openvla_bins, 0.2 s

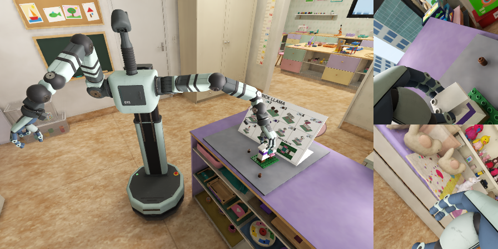R -615 69 692, 3 83 55, -87 29 -40, 47, tips 13 9 104, 20 69 105, 5 69 105, -8 34 55. L 424 113 943, 3 84 54, -48 -46 74, 26, tips 12 -18 104, 21 -56 105, 6 -57 104, -8 -36 47. Base. Camera 752, -3 -84 -55

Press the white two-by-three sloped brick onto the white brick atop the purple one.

128 128 128 128 128 128 150 128 128 128 128 128 128 128 128 128 128 128 128 128 128 128 128 128 128 35 128 128 128 128 128 128 128 128 128 128 128 128 128 128 128
